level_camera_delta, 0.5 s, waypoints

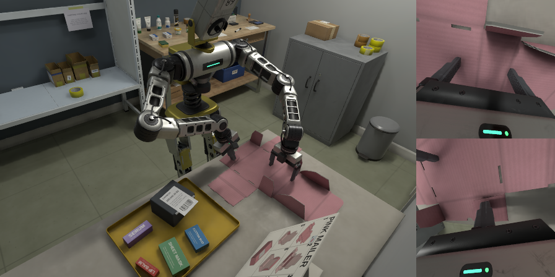R 146 793 866, 38 92 6, -67 32 -67, 0. L 358 810 808, 0 100 0, 64 0 -77, 106. Base. Camera 1684, 3 62 78, 100 -4 0

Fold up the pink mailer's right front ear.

R469438478457505507536 L499509501500500500501 B500500500
